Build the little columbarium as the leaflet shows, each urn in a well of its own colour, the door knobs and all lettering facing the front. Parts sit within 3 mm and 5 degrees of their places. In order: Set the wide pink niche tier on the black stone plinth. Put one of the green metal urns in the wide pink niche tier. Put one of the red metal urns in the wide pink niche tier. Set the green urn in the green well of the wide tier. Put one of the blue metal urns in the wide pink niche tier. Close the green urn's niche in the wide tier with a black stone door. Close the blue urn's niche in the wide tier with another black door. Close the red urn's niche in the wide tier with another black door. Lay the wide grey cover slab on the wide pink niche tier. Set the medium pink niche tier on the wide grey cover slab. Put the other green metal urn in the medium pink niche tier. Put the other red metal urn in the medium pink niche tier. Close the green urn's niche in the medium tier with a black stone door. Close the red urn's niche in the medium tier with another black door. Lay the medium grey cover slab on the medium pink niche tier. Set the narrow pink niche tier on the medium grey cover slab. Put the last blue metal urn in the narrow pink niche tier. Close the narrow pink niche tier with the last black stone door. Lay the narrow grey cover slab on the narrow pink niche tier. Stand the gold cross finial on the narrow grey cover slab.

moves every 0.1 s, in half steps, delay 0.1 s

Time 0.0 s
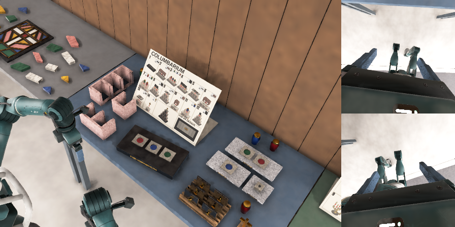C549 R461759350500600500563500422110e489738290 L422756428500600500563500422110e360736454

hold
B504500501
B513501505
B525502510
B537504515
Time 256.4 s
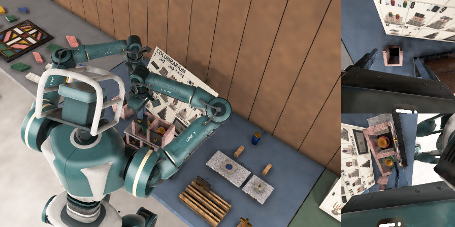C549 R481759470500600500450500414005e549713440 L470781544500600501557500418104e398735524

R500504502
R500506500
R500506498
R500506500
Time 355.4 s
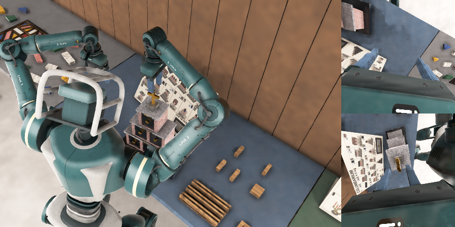C549 R495720473501600500450500414045e541694422 L429758525500600500414500551104e357713508

R560500473
R566504472500498500509
R568508472
R570514470500500500510e535528454
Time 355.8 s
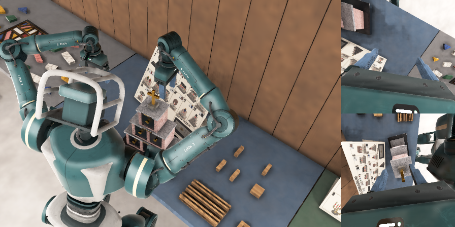C549 R508721467500600500450500413064e549699414 L429758525500600500414500551104e357713508

R568520472e529524447
R564524471500500500510e523524447
R560530473
R557532475500500498510e520532455
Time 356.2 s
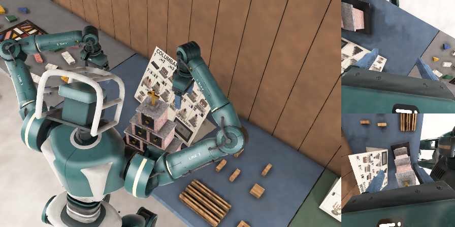C549 R522725461500600500450500413083e556705403 L429758525500600500414500551104e357713508

R559532475e517526453
R558528473500500500510e513524453
R556528473e510526455
R551526475500500500503e508526460
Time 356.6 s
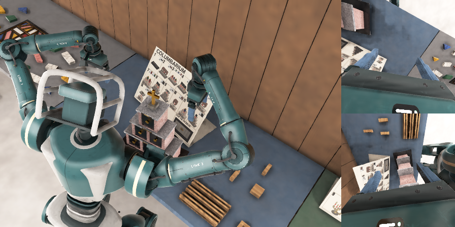C549 R535732455500600500450500413101e560711393 L429758525500600500414500551104e357713508

R539518482
R523512489e501510484
R510506495
hold
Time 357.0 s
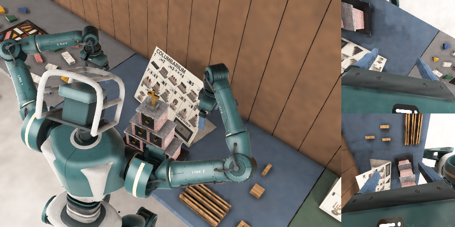C549 R544736451499600501450500413104e561716387 L429758525500600500414500551104e357713508

hold
hold
hold
hold
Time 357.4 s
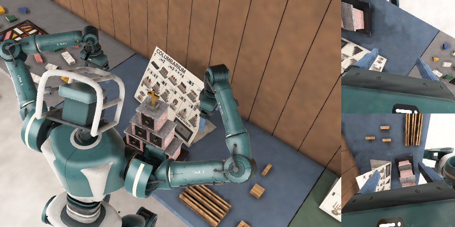C549 R544736451500600501450500413104e561716386 L429758525500600500414500551104e357713508

hold
hold
hold
hold
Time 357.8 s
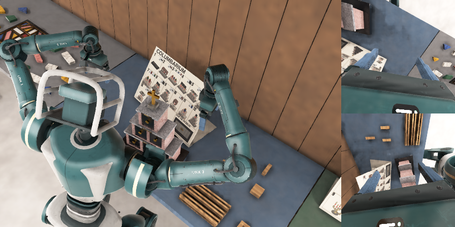C549 R544736451500600500450500413104e561716386 L429758525500600500414500551104e357713508

done
